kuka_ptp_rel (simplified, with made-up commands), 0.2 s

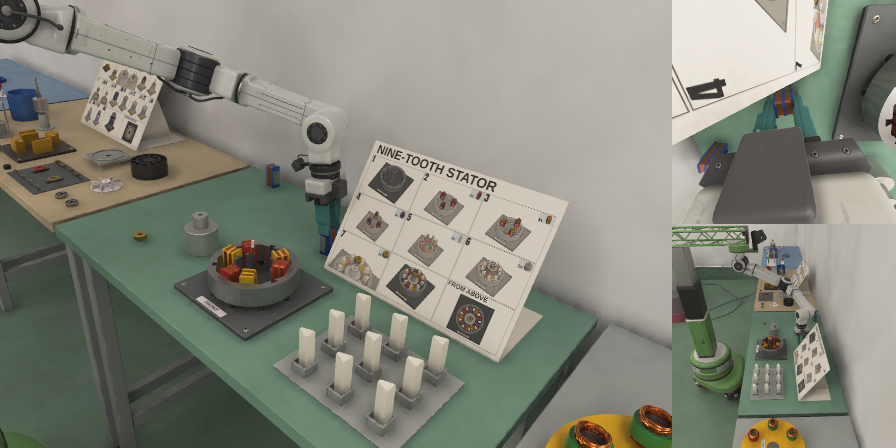R joints 11 69 91 56 -75 -71 15, 753 -440 69, 1 -12 -99, -99 -11 0, 28. Torso joints 565. Base. Camera -59 -1098 616, 70 55 -46, 64 -77 5

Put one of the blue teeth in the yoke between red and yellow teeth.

PTP_REL {A1 -0.56, A2 0.98, A3 -0.40, A4 1.63, A5 -0.20, A6 -1.27, A7 -0.83}
GRIP(0.0)
